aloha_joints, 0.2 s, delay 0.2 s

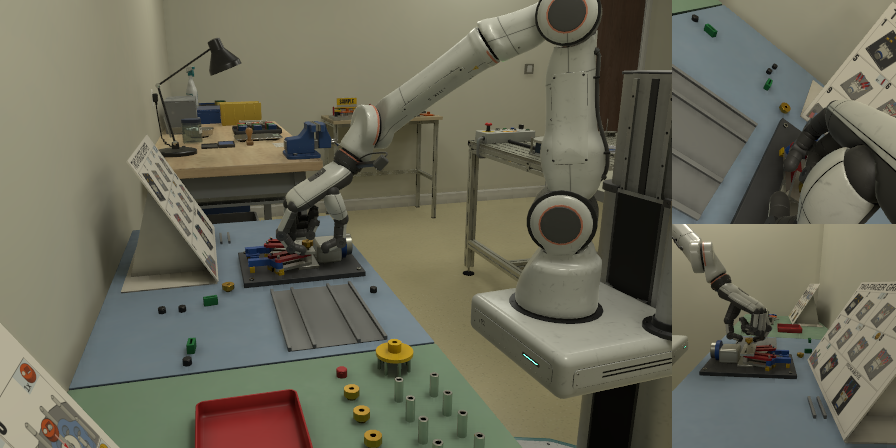R joints 42 -3 128 34 37 -80, 478 -244 871, 0 0 -100, 100 -8 0, 15, tips 24 41 155, 24 93 156, 9 61 105, -14 58 92, -30 55 85. Torso joints 387. Base. Camera 765 870 1264, -28 -92 -28, -96 29 -2
[0.732, -0.054, 2.229, 0.595, 0.648, -1.395, 0.11, 0.024, 0.041, 0.155, 0.024, 0.093, 0.156, 0.009, 0.061, 0.105, -0.014, 0.058, 0.092, -0.030, 0.055, 0.085, 0.387, 0.000, 0.000, 0.000]

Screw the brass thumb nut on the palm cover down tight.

[0.790, -0.102, 2.278, 0.605, 0.688, -1.468, 0.06, 0.024, 0.046, 0.155, 0.024, 0.088, 0.156, 0.009, 0.062, 0.106, -0.014, 0.057, 0.093, -0.030, 0.055, 0.085, 0.387, 0.000, 0.000, 0.000]
